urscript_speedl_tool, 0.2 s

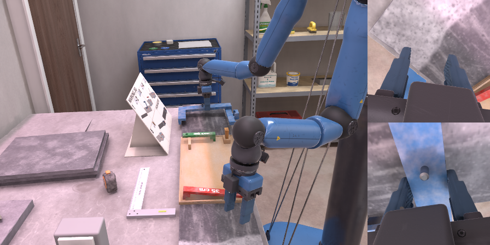R 97 620 1577, 4 100 0, 0 0 100, 48. L 111 547 640, -11 99 -5, -55 -1 83, 48. Base. Camera 689, -2 41 91, 100 5 0

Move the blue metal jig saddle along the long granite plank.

speedl(in_tool([-0.002, -0.003, 0.024, 0.00, 0.00, 0.00]), a=5) # right
rq_move(152) # right
speedl(in_tool([0.000, 0.000, 0.000, 0.00, 0.00, 0.00]), a=5) # left
rq_move(125) # left
set_base([0.000, 0.000, 0.00])
